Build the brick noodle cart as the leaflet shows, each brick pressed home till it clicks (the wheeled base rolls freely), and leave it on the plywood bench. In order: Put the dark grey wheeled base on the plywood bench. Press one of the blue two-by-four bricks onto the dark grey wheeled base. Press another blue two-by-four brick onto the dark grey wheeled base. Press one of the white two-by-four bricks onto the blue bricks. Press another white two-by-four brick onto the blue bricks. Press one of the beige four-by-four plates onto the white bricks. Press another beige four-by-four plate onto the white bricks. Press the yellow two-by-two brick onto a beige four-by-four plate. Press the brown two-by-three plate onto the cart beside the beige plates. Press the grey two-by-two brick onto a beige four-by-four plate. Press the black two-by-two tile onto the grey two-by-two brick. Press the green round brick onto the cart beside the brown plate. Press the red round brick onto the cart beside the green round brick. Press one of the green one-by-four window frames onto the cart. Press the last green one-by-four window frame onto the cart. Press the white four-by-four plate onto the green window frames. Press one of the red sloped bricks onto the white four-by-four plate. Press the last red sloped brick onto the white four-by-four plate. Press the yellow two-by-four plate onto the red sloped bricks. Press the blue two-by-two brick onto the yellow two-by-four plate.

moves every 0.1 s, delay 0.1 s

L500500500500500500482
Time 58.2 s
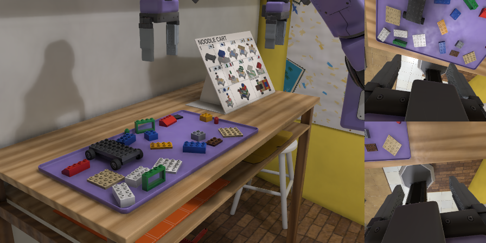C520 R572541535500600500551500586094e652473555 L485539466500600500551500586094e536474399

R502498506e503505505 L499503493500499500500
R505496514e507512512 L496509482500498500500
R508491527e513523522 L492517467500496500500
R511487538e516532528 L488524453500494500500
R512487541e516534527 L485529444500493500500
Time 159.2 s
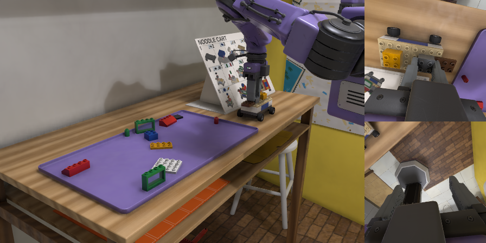C520 R643536561500600500587500549094e721488532 L563591556500600500439500420030e533506484

hold
hold
L499498500
L498487500
L493477499
L473478497500502500500
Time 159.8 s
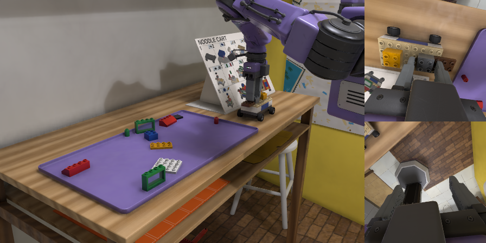C520 R643536561500600500587500549094e721488532 L563590556500600500439500420042e533505484

L451488496500505500500e478502482
L435501495500507500500e472512481
L430510494500507500500e473517482
L431514494500507500500e477518485
L432514495500507500497e482519489
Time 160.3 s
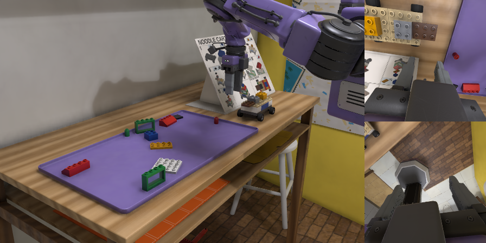C520 R643536561500600500587500549094e721488532 L541586555500600501434501425042e524506477

L432512496500507501507e485520490
L431513495500507501500
L431514494500507501500
L436516494500507500500
L452519495500505500500
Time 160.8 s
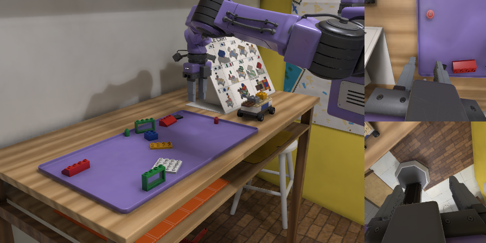C520 R643536561500600500587500549094e721488532 L509592553500600500425500433039e517516473

L471520498501503501500
L487514500
hold
L499501501
L500500500500500500500
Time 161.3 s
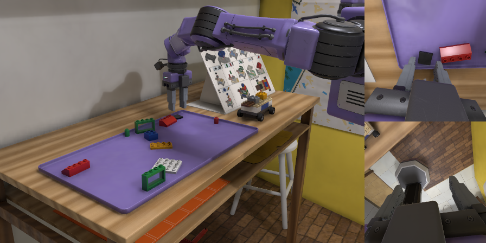C520 R643536561500600500587500549094e721488532 L495599552500600501422500437039e517522474

hold
hold
L501507501
L502514501500499500500
L502519501
L501517501
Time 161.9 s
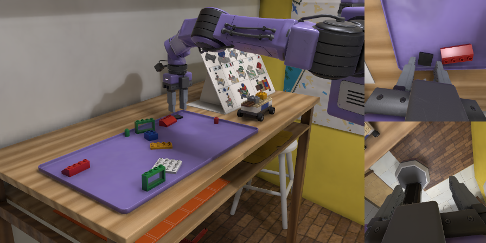C520 R643536561500600500587500549094e721488532 L495600552500600501422500437039e518524474

L500512501
L500508500
hold
L500501500500500500461
hold
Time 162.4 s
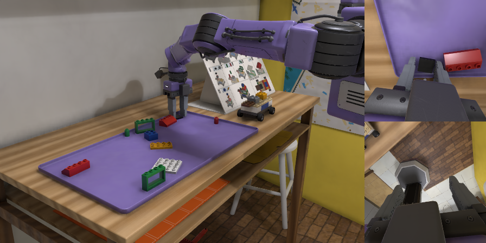C520 R643536561500600500587500549094e721488532 L496607552500600500423500437039e519527476

hold
hold
L500498500
L500486500
L503472500
L519461501500498500500e495475491
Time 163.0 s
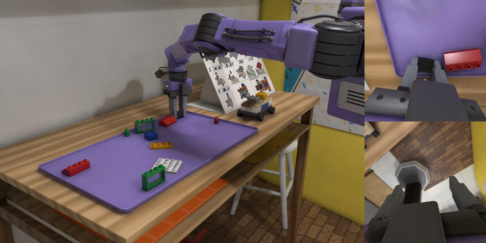C520 R643536561500600500587500549094e721488532 L496605552500600500423500437031e519526476

L539459502500496500500e496471491
L558467504500494500500e501470494
L568477505499493500500e507474500
L573485505499492499500e512478508
L574486505499492499500e515480510
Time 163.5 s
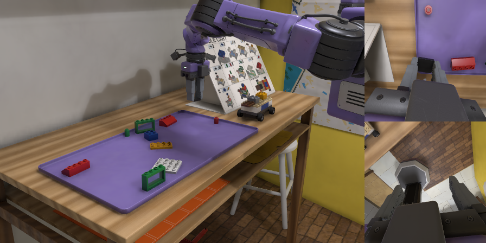C520 R643536561500600500587500549094e721488532 L514590553499600501427500432031e518513472

L575487505500493499500
L575488504500493500500
L574488503500493500500
L570490503499493499500
L553500502500495499500e520495515
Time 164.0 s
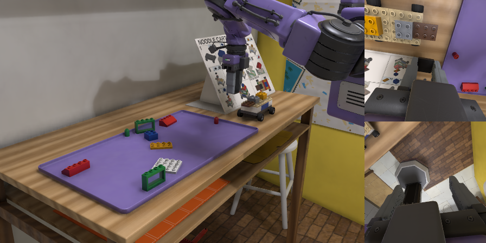C520 R643536561500600500587500549094e721488532 L548584555499600501436500423031e527503478

L533510502500497499500
L515512500
hold
hold
hold
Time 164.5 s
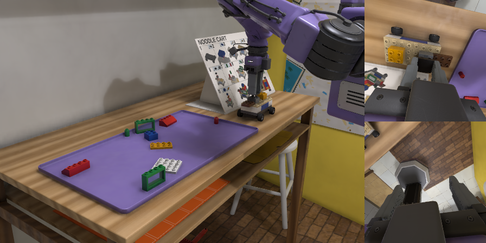C520 R643536561500600500587500549094e721488532 L564586556500600500440500420031e533503483

hold
L500501500
L500504500
L500507500
L500507500
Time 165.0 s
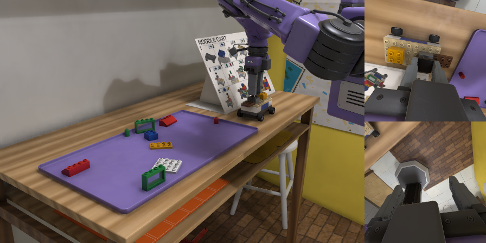C520 R643536561500600500587500549094e721488532 L564586556500600500440500420031e533503483

hold
L501502499
L501502498
hold
L500501500499500500500
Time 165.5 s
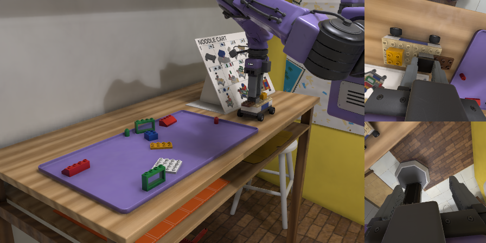C520 R643536561500600500587500549094e721488532 L564588556500600501440500420031e533504483

hold
L499501501
L499501501500500500500
hold
hold
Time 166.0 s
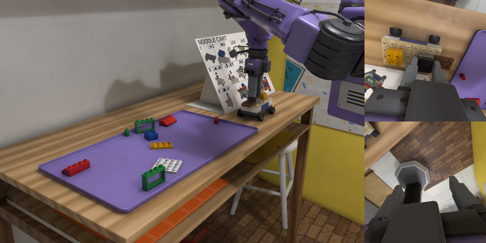C520 R643536561500600500587500549094e721488532 L564588556500600500440500420031e534504483

L499502500
L499503499
L499507499
L499510500499500500500
L499510500
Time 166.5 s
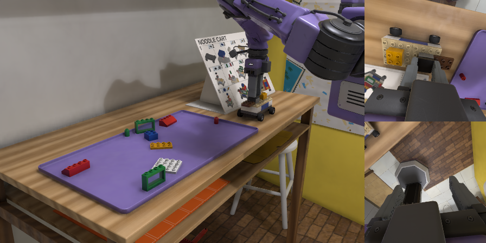C520 R643536561500600500587500549094e721488532 L564588556500600501440500420031e534504483

hold
hold
L499503500
L500499500500500500500
hold
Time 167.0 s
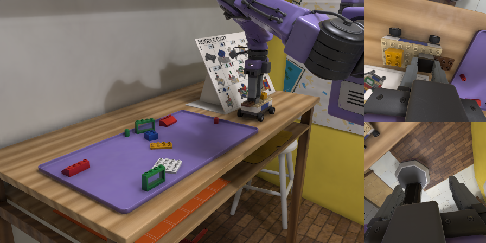C520 R643536561500600500587500549094e721488532 L564589556500600500440500420031e534504484

L500499499500500500515
L500499499500500500511
hold
hold
L499498500
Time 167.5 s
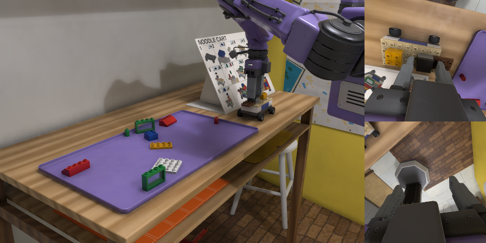C520 R643536561500600500587500549094e721488532 L564588556500600500440500420046e534504483

L496488498500500500506
L489479495500499500500
L468481486500498500500
L447490477500496500500e469495470
L433500472500496500500e463501463
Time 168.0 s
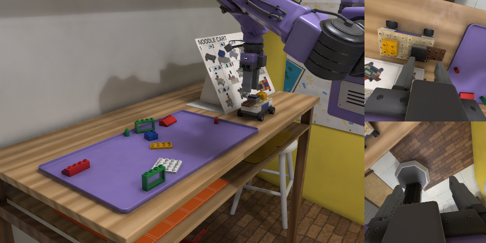C520 R643536561500600500587500549094e721488532 L557582553499600500441500419042e531500480

L429504471500496500486e465504462
L430506470499496500500e469506463
L431506469499496500500e472507462
L432505468499495500500e475509463
L432504468500495501500e478510463
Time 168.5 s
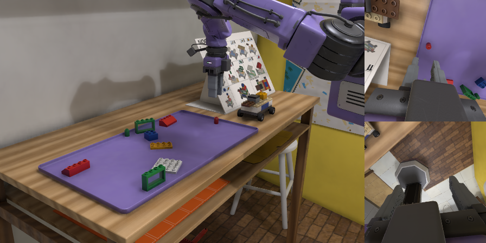C520 R643536561500600500587500549094e721488532 L524584539500600500447500415028e515502462

L432504469500495501500
L431505470500496500500
L431505469500496500500
L431504469500496500500
L431504469500496501500
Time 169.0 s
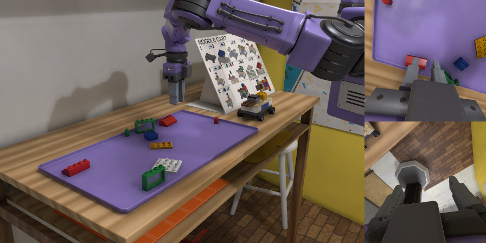C520 R643536561500600500587500549094e721488532 L492586525500600501453501412028e506507447

L430505471499496501500e494516489
L430506471499495501500
L434508473
L450513479500497501500
L470517487500498501500
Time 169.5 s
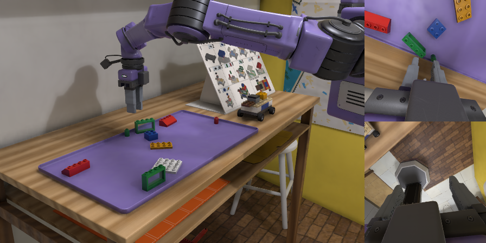C520 R643536561500600500587500549094e721488532 L460589512500600500459500409028e503514443

L487514494
L496507499
hold
hold
hold
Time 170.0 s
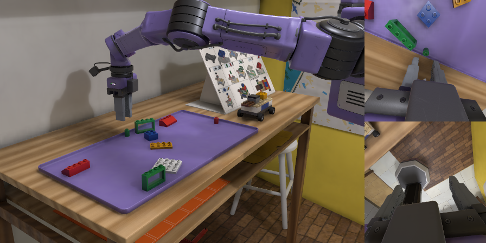C520 R643536561500600500587500549094e721488532 L455594510499600500460500408028e503518445

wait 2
L499508500
L499517501
L498526501
L498528502
L498522501
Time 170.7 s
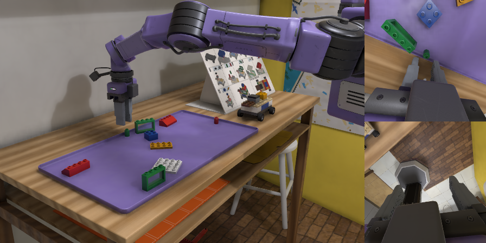C520 R643536561500600500587500549094e721488532 L454599510499600500460500408028e503520447

L499512501
L500504500
L500502499501500500472
L500501499
hold
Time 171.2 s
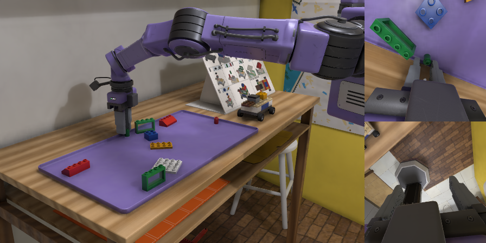C520 R643536561500600500587500549094e721488532 L454605510499600500460500408014e504523448

hold
L500498500
L500487500
L501472501
L512456506500501500500e499481489
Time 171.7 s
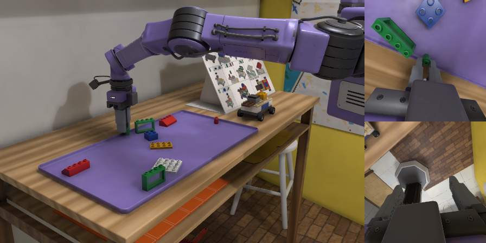C520 R643536561500600500587500549094e721488532 L454602510499600501460501408014e503522448

L528449513499502500500
L547460523499503500500
L562476531499504499500
L569490535499505499500
L570494536500505499500e507487515
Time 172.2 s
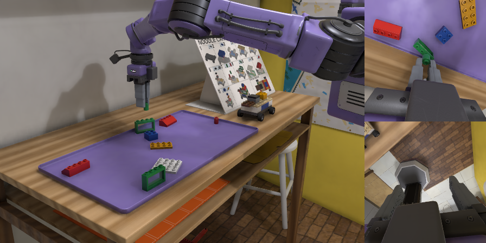C520 R643536561500600500587500549094e721488532 L472585519499600500456500410014e504512444

L570495536500505499500e509489519
L571494536500505499500
L573494534500505499500
L573494533500505500500
L573493534500505500500e520490533
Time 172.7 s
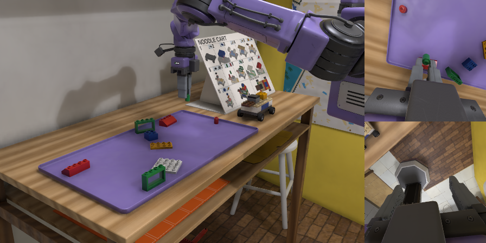C520 R643536561500600500587500549094e721488532 L505583535499600500449500414014e509505454

L571493535500505500500
L569493536501505499500
L567495536501505499500
L566501536501505499500
L561511533500504500500e532510538
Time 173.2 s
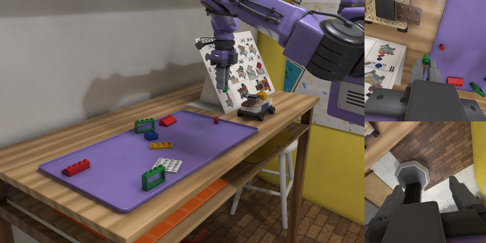C520 R643536561500600500587500549094e721488532 L537580551500600500443500418014e521501471

L542521522
L519528511
L503521503
L498511499
L499502499
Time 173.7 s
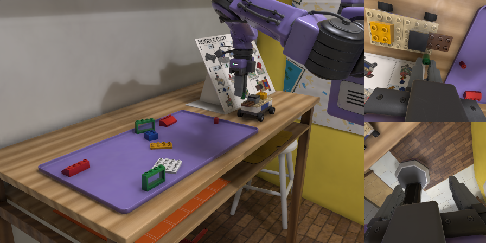C520 R643536561500600500587500549094e721488532 L551589559500600500440500420014e531506482

hold
hold
hold
L501500498500501500500
L503500496
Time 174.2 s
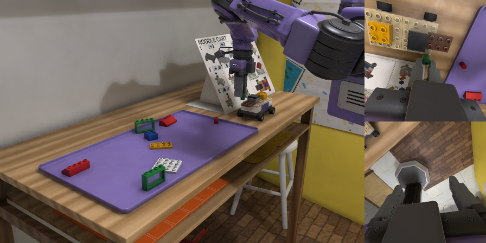C520 R643536561500600500587500549094e721488532 L551589559499600500440500420014e530506482

L503501496
L502503498
L500504499500500499500
L500504499
L501502499
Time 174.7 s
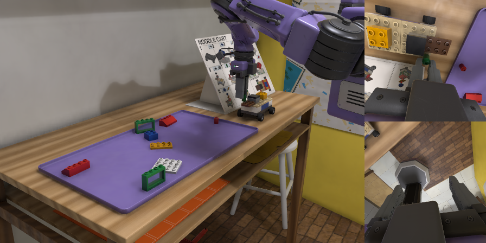C520 R643536561500600500587500549094e721488532 L552590557500600500440500420014e530506482

L502501498
L503501498
L502502498
L501501499
hold
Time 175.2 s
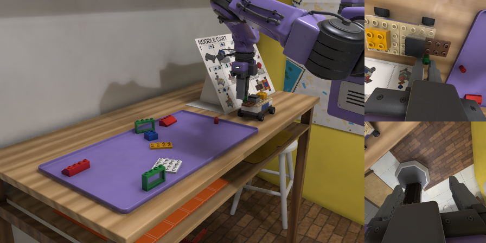C520 R643536561500600500587500549094e721488532 L553591557500600501440500420014e530506482

L500501500
L499501501
hold
hold
hold
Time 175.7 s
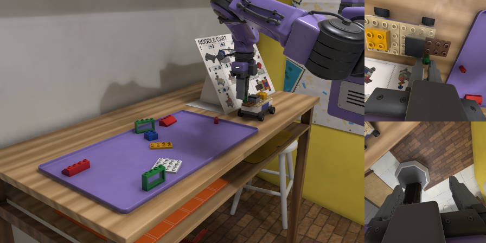C520 R643536561500600500587500549094e721488532 L553591557500600500440500420014e530507482

hold
L499500500
L499498500
L499497500
hold
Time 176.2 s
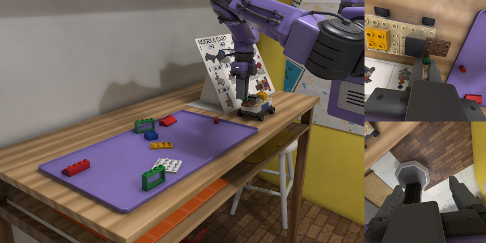C520 R643536561500600500587500549094e721488532 L553591557500600500440500420014e530506482

L500499500
L500502501
L500504501
L500504500
L500503499
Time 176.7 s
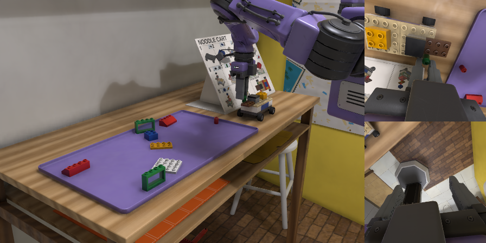C520 R643536561500600500587500549094e721488532 L553591557500600500440500420014e530507482

L501503498
L502502498
L503501498
L503501498
hold
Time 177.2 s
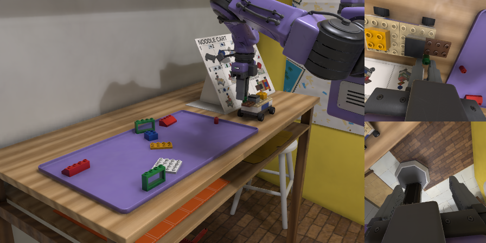C520 R643536561500600500587500549094e721488532 L553591557500600501440501420014e530506482

hold
L500501500
L499501501
hold
hold
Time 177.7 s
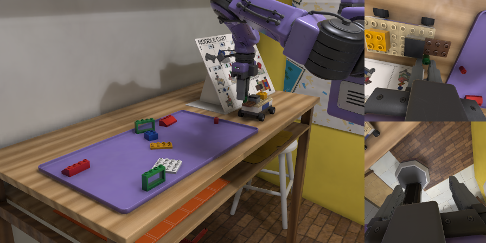C520 R643536561500600500587500549094e721488532 L553591557500600500440500420014e530506482

hold
hold
L499501500
hold
L500504500
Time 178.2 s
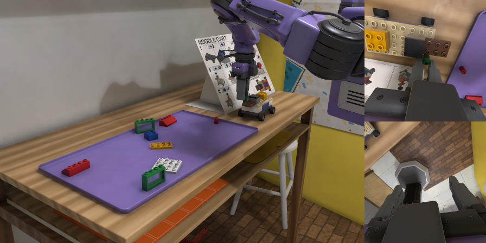C520 R643536561500600500587500549094e721488532 L553591557500600500440500420014e530507482

L500506500
hold
L499506499
L499506499499500500500
hold
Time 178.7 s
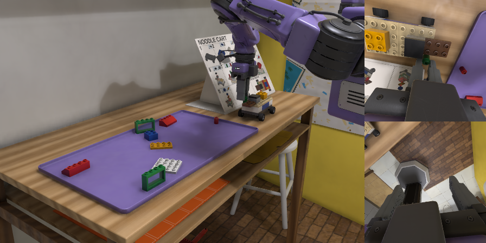C520 R643536561500600500587500549094e721488532 L553591557500600501440501420014e530507482

hold
hold
hold
L500503500
L500501501
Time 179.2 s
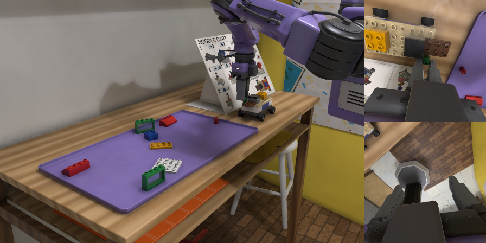C520 R643536561500600500587500549094e721488532 L553592557500600500440500420014e530507482

hold
L500501500501500500514
L499501500501500501512
L499500500
hold
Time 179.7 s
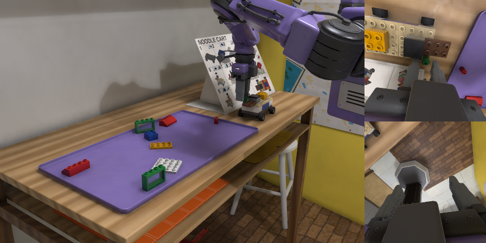C520 R643536561500600500587500549094e721488532 L553592557500600501440500420026e530506482

L500497500500500500500
L500485499
L497473496
L481476481
L462491464500501500500e469490464
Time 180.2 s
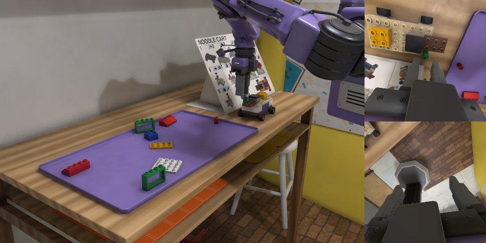C520 R643536561500600500587500549094e721488532 L552585556500600501440501420026e530504481

L449513453e460501456
L447528452499502500500e462510457
L460535463
L477532478499501500505
L492520491
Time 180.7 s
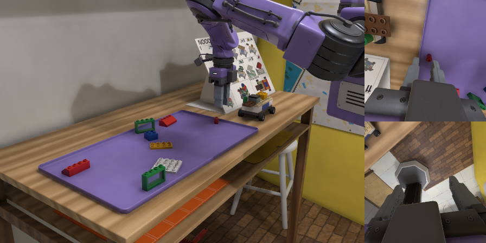C520 R642535561500600500587500549094e721488532 L532594538500600501438500421026e515504464

L498509497
L500502500500500500497
hold
hold
hold
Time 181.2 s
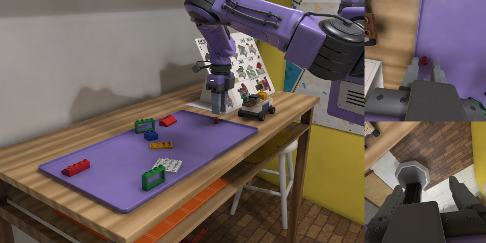C520 R643536561500600500587500549094e721488532 L531597536500600500438500421028e513506463

hold
hold
hold
L499507499
L499515499
L500518499
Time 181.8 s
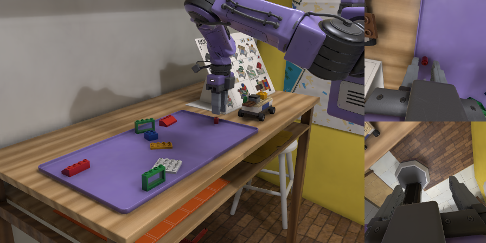C520 R643536561500600500587500549094e721488532 L531598536500600500438500421028e513506463

L500514499
L500509500
L500506500
hold
L501502500500500500472
